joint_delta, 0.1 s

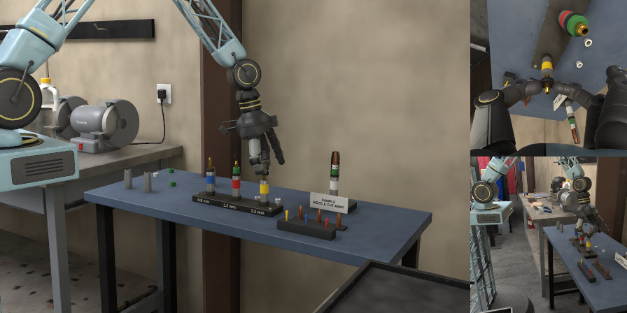R joints 1 35 -22 113 14 24 -61, 674 -234 121, 15 -17 -98, 85 52 4, 16, tips 0 -23 158, 30 107 170, 0 17 160, -30 107 170. Torso joints 559. Camera -339 -1160 449, 68 70 -20, 72 -69 0

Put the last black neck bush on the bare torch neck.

R503505504500502494499485t500502499i500502499m500497499r500503498
